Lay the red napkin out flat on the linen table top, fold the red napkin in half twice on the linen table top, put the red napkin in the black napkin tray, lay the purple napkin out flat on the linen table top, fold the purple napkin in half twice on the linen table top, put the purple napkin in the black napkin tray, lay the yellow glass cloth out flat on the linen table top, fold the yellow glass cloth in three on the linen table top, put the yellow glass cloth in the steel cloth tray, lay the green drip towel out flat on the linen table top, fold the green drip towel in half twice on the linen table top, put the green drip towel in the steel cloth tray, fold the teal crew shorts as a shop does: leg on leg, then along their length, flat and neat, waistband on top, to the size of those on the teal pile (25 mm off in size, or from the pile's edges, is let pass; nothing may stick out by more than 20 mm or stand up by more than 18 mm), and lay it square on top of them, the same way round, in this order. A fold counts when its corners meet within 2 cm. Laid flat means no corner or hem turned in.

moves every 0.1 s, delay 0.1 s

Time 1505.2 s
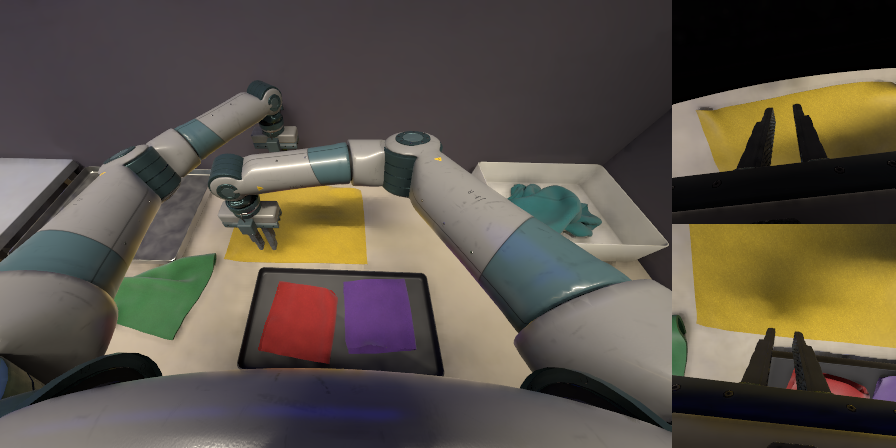C556 R451651335504600500600496496026e533577337 L455651406504600499600496496026e405584335

hold
hold
R510499498500500500505 L510499497500500500504
R521500498500500501503 L520499496500500501503
R536500498 L535499494
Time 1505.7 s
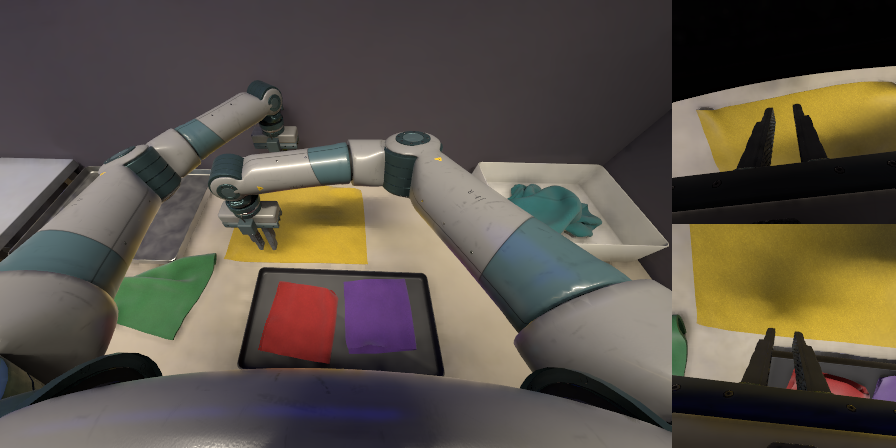C556 R452651335504600500600496496029e534577337 L455651406504600499600496496030e406584335

R548500497 L547500493
R556499497500500501500 L554500491500500501500
R558499496500500501504 L557500490500500502503
R559499496500500501500 L557499490
R559500496500500501505 L557499490501500501500
